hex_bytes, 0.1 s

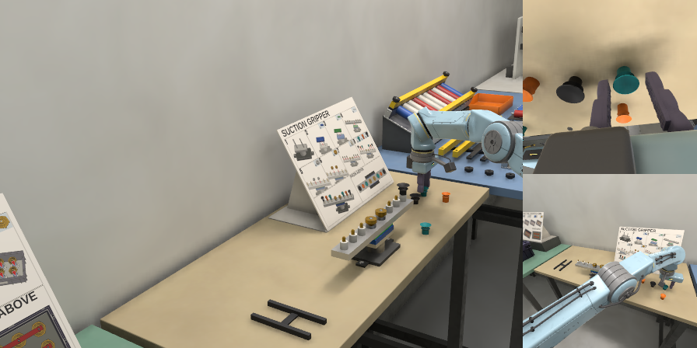R 440 683 1703, 0 100 0, 58 0 82, 39. Base. Camera 715, -2 34 94, 100 5 0

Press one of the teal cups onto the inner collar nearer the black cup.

80181680C800800800931800800800
